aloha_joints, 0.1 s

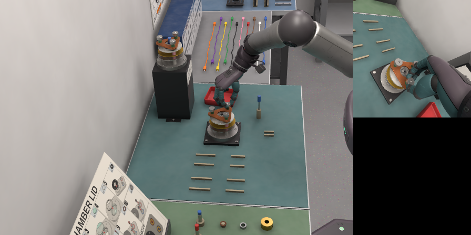R joints -20 54 -57 103 96 66 -114, 554 -86 124, 0 0 -100, 84 54 0, 12, tips 14 33 124, 24 58 125, 7 62 125, -10 42 56, -22 42 51. Torso joints 754. Base. Camera 308 1378 1180, 23 -77 -60, -97 -23 -8
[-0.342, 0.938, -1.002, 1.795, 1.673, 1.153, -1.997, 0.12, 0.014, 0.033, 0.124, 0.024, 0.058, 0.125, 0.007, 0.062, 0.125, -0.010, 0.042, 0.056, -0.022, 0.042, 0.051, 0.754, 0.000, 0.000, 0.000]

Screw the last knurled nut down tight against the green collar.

[-0.356, 0.936, -1.012, 1.806, 1.687, 1.133, -1.970, 0.00, 0.020, 0.063, 0.111, 0.021, 0.047, 0.120, 0.005, 0.045, 0.117, -0.011, 0.042, 0.056, -0.021, 0.041, 0.051, 0.753, 0.000, 0.000, 0.000]
